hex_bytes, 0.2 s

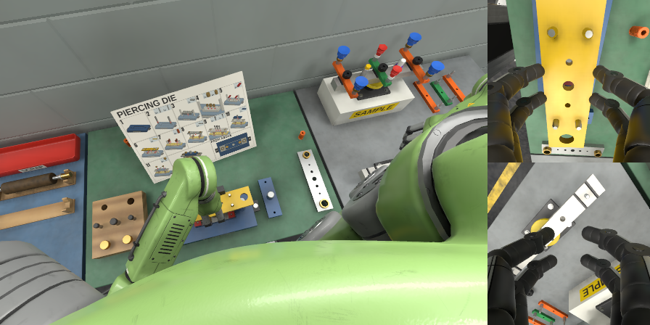R 505 606 297, 0 100 0, -87 0 49, 29, tips 18 -23 147, 18 22 146, -18 22 146, -18 -23 147. L -94 670 144, 1 100 0, -29 0 96, 52, tips 18 33 146, 18 -34 146, -18 -34 146, -18 33 146. Base. Head -13 67. Camera 831, 0 92 39, 100 0 0

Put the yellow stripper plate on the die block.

800800800800800800C468008008008008008008008008008008008008547F382C7FC814870B4F800800800800800800800800800800800800800800800800800
